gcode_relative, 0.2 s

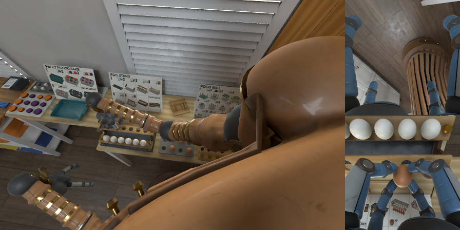R 654 62 155, 1 -1 -100, 100 6 0, 37, tips 0 -28 178, 29 0 178, 0 28 178, -28 0 178. L 435 419 130, 0 0 -100, 86 -50 0, 195, tips 0 110 179, 110 0 179, 0 -110 179, -110 0 179. Base. Camera 92 -35 990, 41 -28 -86, -56 -83 0

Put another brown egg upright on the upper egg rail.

T1 G91 G1 X5.0 Y7.7 Z-3.1 A-0.4 B0.6 C0.0 S22.8
